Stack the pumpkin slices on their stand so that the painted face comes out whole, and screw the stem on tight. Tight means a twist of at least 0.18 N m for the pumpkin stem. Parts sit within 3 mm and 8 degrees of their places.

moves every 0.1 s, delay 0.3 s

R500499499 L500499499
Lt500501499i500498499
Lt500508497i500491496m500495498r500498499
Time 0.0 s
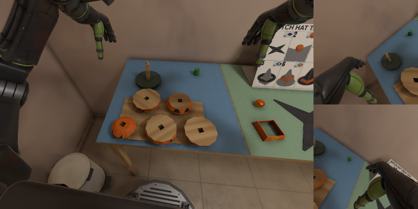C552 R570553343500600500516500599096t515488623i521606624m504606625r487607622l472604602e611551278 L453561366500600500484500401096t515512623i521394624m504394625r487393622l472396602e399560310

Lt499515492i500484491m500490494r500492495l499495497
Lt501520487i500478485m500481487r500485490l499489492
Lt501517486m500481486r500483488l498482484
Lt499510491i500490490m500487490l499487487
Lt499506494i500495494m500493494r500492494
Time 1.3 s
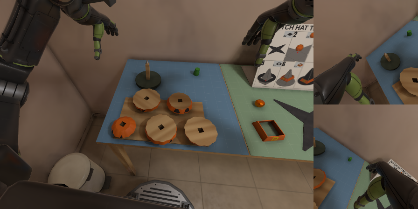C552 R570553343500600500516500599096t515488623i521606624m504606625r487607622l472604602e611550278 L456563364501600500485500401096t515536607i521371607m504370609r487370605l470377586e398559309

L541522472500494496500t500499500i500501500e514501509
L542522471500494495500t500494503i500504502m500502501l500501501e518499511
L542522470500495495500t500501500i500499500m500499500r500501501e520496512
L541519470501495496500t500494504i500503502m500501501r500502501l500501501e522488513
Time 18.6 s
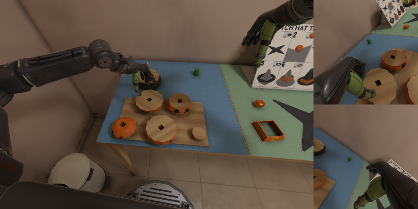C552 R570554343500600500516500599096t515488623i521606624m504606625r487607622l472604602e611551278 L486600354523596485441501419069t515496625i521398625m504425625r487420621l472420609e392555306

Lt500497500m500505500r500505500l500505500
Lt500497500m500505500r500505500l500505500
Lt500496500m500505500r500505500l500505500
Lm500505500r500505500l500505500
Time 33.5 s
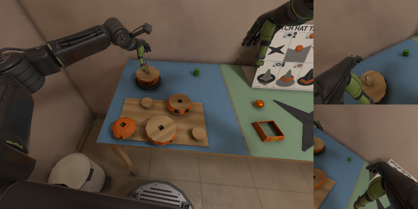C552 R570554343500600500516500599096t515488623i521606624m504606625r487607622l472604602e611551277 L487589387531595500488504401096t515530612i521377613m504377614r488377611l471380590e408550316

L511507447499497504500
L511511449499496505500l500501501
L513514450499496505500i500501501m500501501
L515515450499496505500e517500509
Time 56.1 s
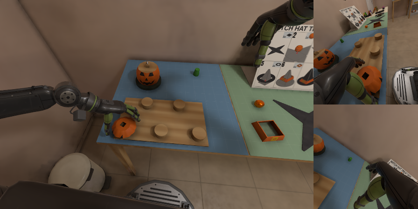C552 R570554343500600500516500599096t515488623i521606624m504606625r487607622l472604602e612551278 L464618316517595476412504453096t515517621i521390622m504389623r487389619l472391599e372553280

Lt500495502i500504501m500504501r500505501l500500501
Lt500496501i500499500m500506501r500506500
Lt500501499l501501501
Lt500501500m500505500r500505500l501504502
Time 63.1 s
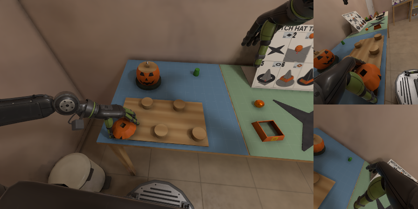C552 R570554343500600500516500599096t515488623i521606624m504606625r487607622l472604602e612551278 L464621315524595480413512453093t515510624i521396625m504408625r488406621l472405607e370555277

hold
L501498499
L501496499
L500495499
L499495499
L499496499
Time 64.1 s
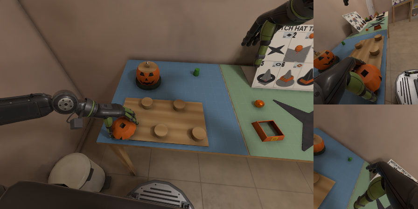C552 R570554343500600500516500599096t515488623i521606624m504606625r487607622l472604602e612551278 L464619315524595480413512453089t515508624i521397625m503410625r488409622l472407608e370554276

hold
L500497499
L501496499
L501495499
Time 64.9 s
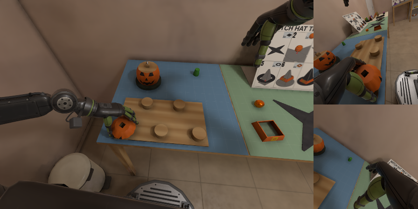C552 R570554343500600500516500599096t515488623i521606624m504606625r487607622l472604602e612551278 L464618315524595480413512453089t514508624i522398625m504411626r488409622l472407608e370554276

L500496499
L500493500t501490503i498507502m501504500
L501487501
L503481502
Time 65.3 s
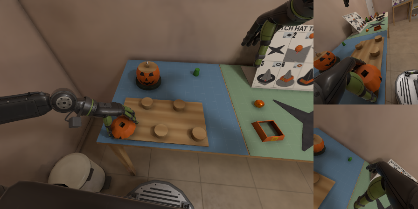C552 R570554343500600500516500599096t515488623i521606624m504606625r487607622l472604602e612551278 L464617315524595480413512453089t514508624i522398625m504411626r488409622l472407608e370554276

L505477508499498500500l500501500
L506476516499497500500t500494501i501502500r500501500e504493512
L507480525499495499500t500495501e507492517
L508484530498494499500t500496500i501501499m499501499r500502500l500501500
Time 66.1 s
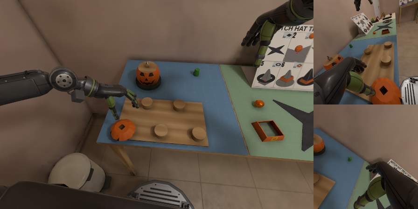C552 R570554343500600500516500599096t515488623i521606624m504606625r487607622l472604602e611551277 L467605324526594479415512448069t515495627i521406626m504416625r488411621l472410608e372551280

Lt500498499i500505500m500505500r500505500l500505500
Lt500497499i500505500m500505500r500505500l500505500
Lt500496500i500504500m500505500r500505500l500506500
Lt500495500i500505500m500505500r500505500l500506500
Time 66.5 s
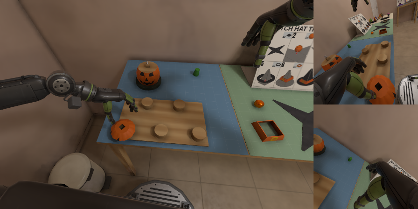C552 R570554343500600500516500599096t515488623i521606624m504606625r487607622l472604602e612551278 L466606322525595480415512449070t515501625i521408626m504423625r488418621l472420609e371551279

Lt500494500i500505500m500505500r500505500l500505500
Lt500495500i500505500m500505500r500505500l500505500
Lt500494500i500505500m500505500r500505500l500505500
Lt500494500i500505500m500505500r500505500l500505500
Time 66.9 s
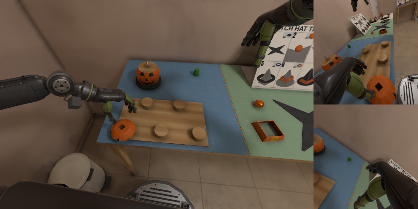C552 R570554343500600500516500599096t515488623i521606624m504606625r487607622l472604602e612551278 L466606322525595480415512449059t515495624i521414625m504429625r488424622l472427609e371551279

Lt500494500i500505500m500505500r500505500l500505500
Lt500494500i500505500m500505500r500505500l501505500
Lt500494500i500505500m500505500r500505500l501505500
Lt500494500i500505500m500505500r500505500l500505500
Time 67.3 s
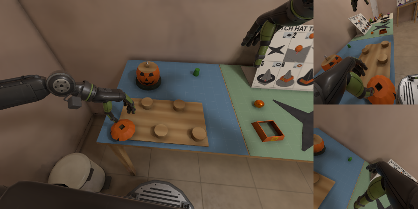C552 R570554343500600500516500599096t515488623i521606624m504606625r487607622l472604602e612551278 L466606322525595480415512449045t515488624i521420625m504435625r488430622l472433609e371551279

Lt500494500i500505500m500505500r500505500l500505500
Lt500494500i500505500m500505500r500505500l500505500
Lt500494500i500505500m500505500r500505500l500505500
Lt500494500i500505500m500506500r500505500l500505500
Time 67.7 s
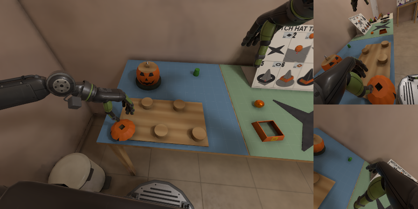C552 R570554343500600500516500599096t515488623i521606624m504606625r487607622l472604602e612551278 L466606322525595480415512449032t515481624i521427625m504441625r488437622l472439609e371551279

Lt499494500i501505500m500505500r500505500l500505500
Lt499494500i501505500r500505500
Lt500494500i500505500r500505500
Lt500494500i500505500r500505500
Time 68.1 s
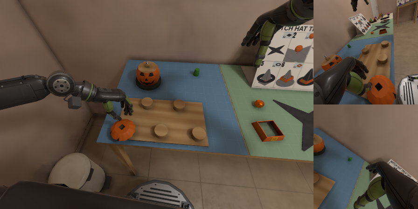C552 R570554343500600500516500599096t515488623i521606624m504606625r487607622l472604602e612551278 L466606322525595480415512449019t515474624i521433625m504448626r488443622l472446609e371551279

Lt500494500i500505500
Lt500494500i500506500
Lt500494500i500506500
Lt500494500i500506500
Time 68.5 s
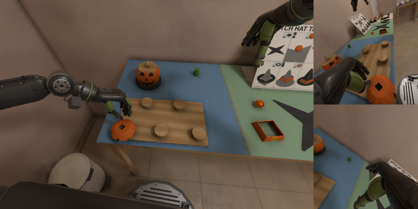C552 R570554343500600500516500599096t515488623i521606624m504606625r487607622l472604602e612551278 L466606322525595480415512449008t515467625i521439626m504449626r488449622l472447609e371551279

L500499498500501500500t500505500i500496500m500489500r500489500l500490500
L499499495500503500500
L498499492501505500500t500510500i500490500m500488500l499488500
L497499487501508500500t500518500i500482500m500486500r500486500l500486501
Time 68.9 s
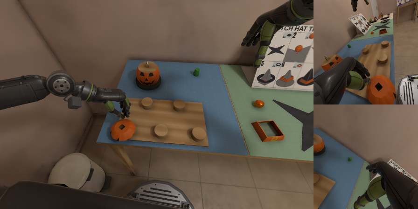C552 R570554343500600500516500599096t515488623i521606624m504606625r487607622l472604602e612551278 L466606322525595480415512450001t515462625i521445626m504447626r488447622l472446609e371551279

L496499485500511501500t500509500i500491500m500491500r500490500l500491500
L496500484500512501500t500516500i500484500m500483500r500483500l501484500
L497500487500510500500t500504500i500496500m500494500r500493500l501493499
L497500491500506500500t500515500i500486500m500485500r500487500l501484499
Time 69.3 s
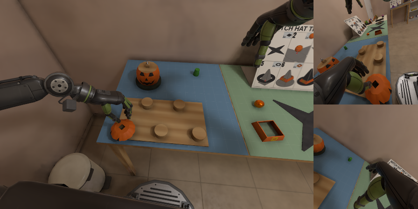C552 R570554343500600500516500599096t515488623i521606624m504606625r487607622l472604602e612551278 L465606317522595478409512460034t515478625i521428626m504430625r488431622l472429610e370551278

L498499494500503500500t500522500i500478500m500480500r500483500l500483497
Lt500529497i500468495m500472499r500467497l499473490
Lt500526494i500475494m500474496r500479498l500480490
Lt500516494r500483496
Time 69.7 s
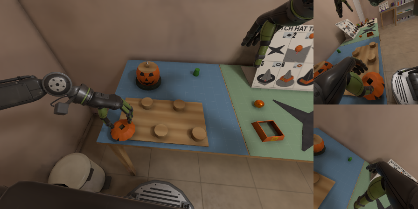C552 R570554343500600500516500599096t515488623i521606624m504606625r487607622l472604602e612551278 L463606313520595476406512469066t515493625i521412627m504413626r488415622l472410609e370551277

Lm500492497r500492497l500494496
Li500499499
L500500499
L500503499
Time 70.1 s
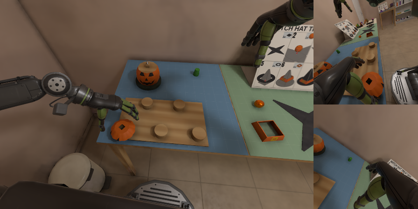C552 R570554343500600500516500599096t515488623i521606624m504606625r487607622l472604602e612551278 L463606313520595476406512469096t515519619i521387621m504387622r488389619l472391599e370551277

L500507499
L500515498
L499522498
L499524498
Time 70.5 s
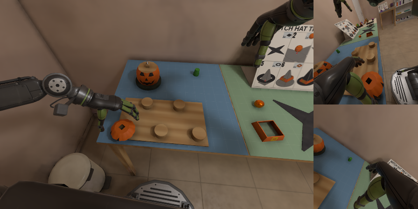C552 R570554343500600500516500599096t515488623i521606624m504606625r487607622l472604602e612551278 L463608313520595476406512469096t515520619i521387620m504387622r488386618l472389598e370552277

L499522499
L500517499
L501511500t500495503i500505503m500506503r500504503l500509506
L501505500
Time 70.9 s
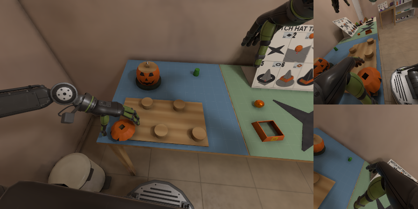C552 R570554343500600500516500599096t515488623i521606624m504606625r487607622l472604602e612551278 L463619313520595475406512469096t515520619i521387620m504387622r488386618l472389598e371554278

L501501499t500494503i500506503m500506503r500505503
Lt500495502i500506502m500505501r500506502l500503502
Lt500495502i500505502m500505501r500506501l500503502
Li500503501m500505500r500505501l500503502
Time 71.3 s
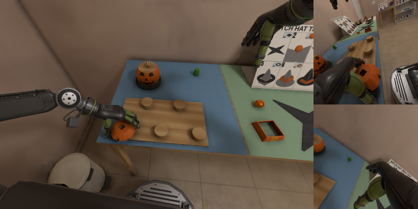C552 R570554343500600500516500599096t515488623i521606624m504606625r487607622l472604602e612551278 L463621313520595475406512469096t515515622i521392623m504392625r488390620l472397603e371555279

Lt500497501m500505500r500505500l500503502
Lt500501500i500497499m500505500r500505500l500503502
Lm500505500r500505500l501504502
Lm500505500r500505500
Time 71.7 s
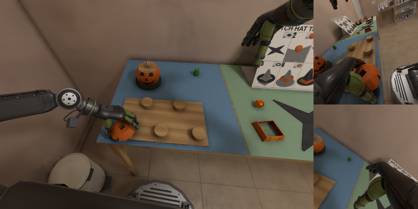C552 R570554343500600500516500599096t515488623i521606624m504606625r487607622l472604602e612551278 L463621313520595476406512469096t515511623i521396624m504399625r488398622l472402606e371555279

Lm500505500r500505500l500505502
Lm500505500r500505500
Lm500501500r500505500l500504502
Lt500495502i500502501r500498500l500495498
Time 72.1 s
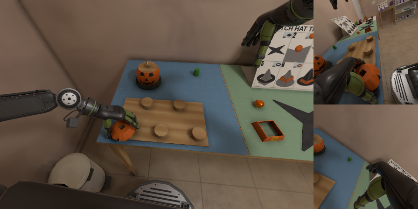C552 R570554343500600500516500599096t515488623i521606624m504606625r487607622l472604602e612551278 L463621313520595476406512469096t515513623i521393624m504404625r488404622l473406607e371555279

Lt500490503i499505502m500501500
Lt500487503i499507502m500503500
hold
Lt500489503i500509503m500507500r500503500l500502501
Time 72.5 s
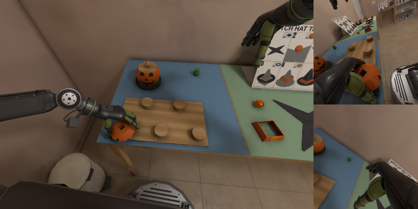C552 R570554343500600500516500599096t515488623i521606624m504606625r487607622l472604602e612551278 L463621313520595475406512469096t515511623i521393624m504405625r488405622l472405607e371555279

Li500509503m501508500l500503501
hold
Lt500489502m501505500
hold
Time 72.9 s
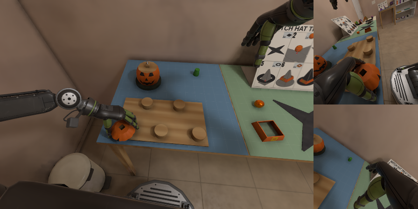C552 R570554343500600500516500599096t515488623i521606624m504606625r487607622l472604602e612551278 L463621313520595476406512469092t515509624i521395625m504408625r488406622l472406607e371555279

L500499499
L500498500
L500496500
L501495500
L501494502
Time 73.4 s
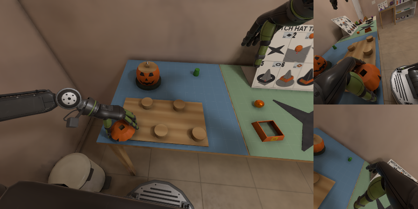C552 R570554343500600500516500599096t515488623i521606624m504606625r487607622l472604602e612551278 L463621313520595475406512469090t515507624i522396625m504408625r488407622l472406607e371555279

L501494505
L501495507
L501496507i499505501m500503500
L501496506
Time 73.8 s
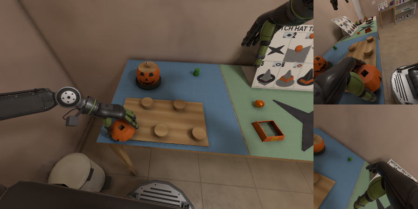C552 R570554343500600500516500599096t515488623i521606624m504606625r487607622l472604602e612551278 L463619314520595476406512469088t515507624i522397625m504409625r488407622l472406607e372555280

L501496505
hold
hold
hold
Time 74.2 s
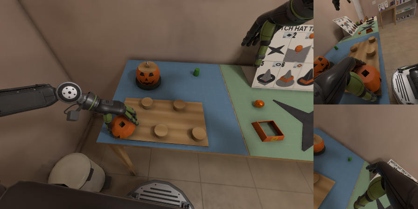C552 R570554343500600500516500599096t515488623i521606624m504606625r487607622l472604602e612551278 L464618317520595475406512469088t515507624i522398626m504410625r488407622l472406607e372555281

L500502499e501498502
L500504500e501498503
L501505500
L501505499t500492502i499502501m500502500
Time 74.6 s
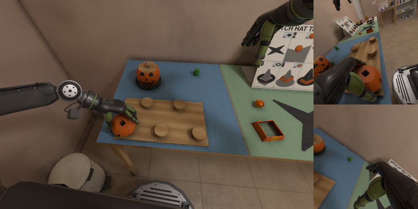C552 R570554343500600500516500599096t515488623i521606624m504606625r487607622l472604602e612551278 L464618317520595475406512469088t515507624i522399626m504410625r488407622l472406607e373555282

L500503499t500497501i500501500m500501500
L500502499t500501500i500499500m500499500r500499500l500499500
Lt500502500i500497499m501497500r500496500
Lt500502499i500493497m501495499r500494500l500496498
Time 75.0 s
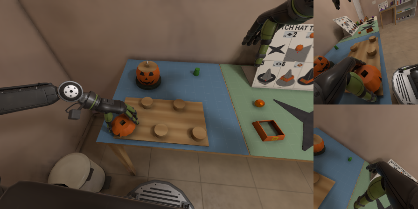C552 R570553343500600500516500599096t515488623i521606624m504606625r487607622l472604602e612550278 L464619317520595475406512469089t515508624i522398626m503409626r488407622l472406607e373554283

Lt500512493i499484491m501475494r500483496l500483489
Lt500515491i499483490m501475493r500483496l500484491
Lt500508496i499489493m500484496r500486496
L500499499t502500500i500501500m500498499r500494498l500496497
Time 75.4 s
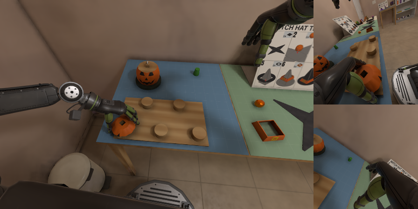C552 R570553343500600500516500599096t515488623i521606624m504606625r487607622l472604602e612550278 L464619317520595475406512469096t515512623i522395625m504404625r488402622l472404607e373554283

Lt499496502i500505503l500498498
L500498499t500498501
Lt501500500
L501498499t500501500
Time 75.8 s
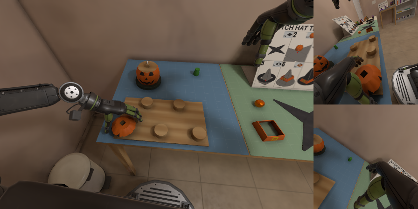C552 R570553343500600500516500599096t515488623i521606624m504606625r487607622l472604602e612550278 L464620317520595475406512469096t516521618i521383618m504384620r488385617l472390598e373554282

L501498499t499500500
hold
hold
hold
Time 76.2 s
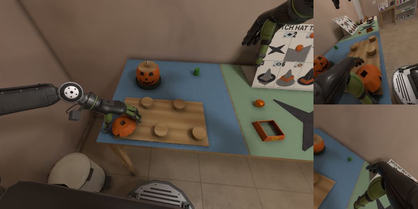C552 R570553343500600500516500599096t515488623i521606624m504606625r487607622l472604602e612550278 L464619317520595476406512469096t516521619i521386619m504385620r488385617l472388597e373554282

L501499500501501501500
L502500500501501503500t500502499i500499499m500499499r500499499l500498499
L504500500500501505500
L506500500500501506500i500498499m500498499r500498499
L505499500501501505500
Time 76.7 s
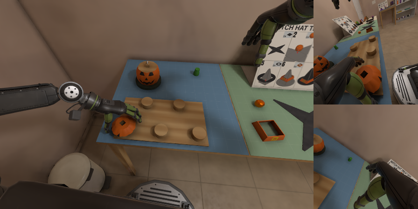C552 R570553343500600500516500599096t515488623i521606624m504606625r487607622l472604602e612550278 L464619318519595476405511470096t515520619i521386619m504385620r488385617l472388596e373554283

L503499500501501503500
hold
L500500499
Lt500495503i500505503m500505503r500506503l500505504
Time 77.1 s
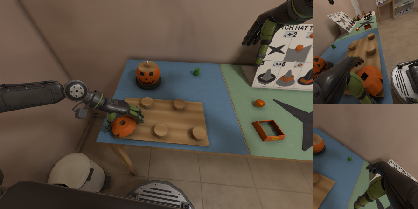C552 R570553343500600500516500599096t515488623i521606624m504606625r487607622l472604602e611550278 L466619318511597476404504472096t515522618i521384618m504384619r488383616l472386595e375553287

hold
Lt500494503i500505503m500505503r500505503
Lt500494503i500505503m500505503r500504503l500508505
Lt500495503i500505503m500504503r500504503
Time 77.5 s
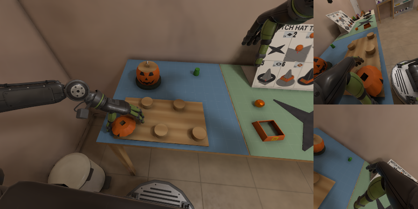C552 R570553343500600500516500599096t515488623i521606624m504606625r487607622l472604602e612550278 L466620318511597477404504472096t515519620i521387620m504387621r488387618l472390598e376553287

Lt500495502i500506503m500505502r500505502
Lt500495502i500506502m500505501r500507501l500501501
Li500505502m500505501
Lt500501500m500506501r500505500
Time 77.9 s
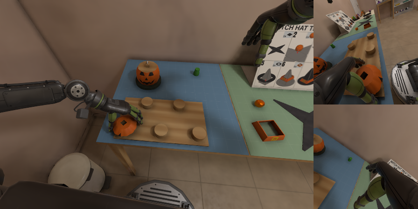C552 R570553343500600500516500599096t515488623i521606624m504606625r487607622l472604602e612550278 L466620318511597476404504472096t515513623i521392623m504392625r488391621l472397603e376553287

Lm500505500r500505500l500502501
Lr500505500l500503502
Li500501500m500504500r500505500
Lm500505500r500505500
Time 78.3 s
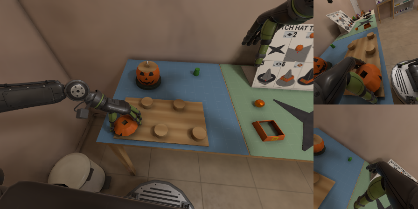C552 R570553343500600500516500599096t515488623i521606624m504606625r487607622l472604602e612550278 L466620318511597476404504472096t515512623i521396625m504398626r488399622l472397603e376553287

Lm500505500r500505500l500504502
Li500499500m500505500r500505500l500504502
Lm500505500r500505500l500504502
Lm500505500r500505500l500504502
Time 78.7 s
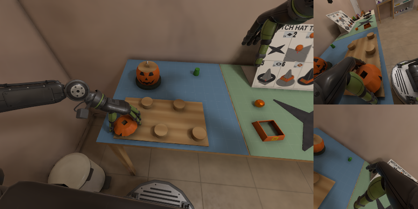C552 R570553343500600500516500599096t515488623i521606624m504606625r487607622l472604602e612550278 L466620318511597477404504472096t515513623i521397625m504405625r488406622l472402606e376553287

Lm500505500r500505500l500504502
Lm500505500r499505500l501504501
Lt500499500m499500500r499500500
Lt500494502i500502501m500500499r500495500l500497499
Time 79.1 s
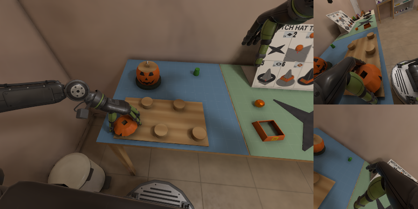C552 R570553343500600500516500599096t515488623i521606624m504606625r487607622l472604602e612550278 L466620318511597476404504472095t515513623i521396625m504410625r488411622l472407608e376553287

Lt500489503i500505502m500501500
Lt500487503i500506502m500503500
Lt500489503
Lt500487503i499509502m500506500r500502500l500502501
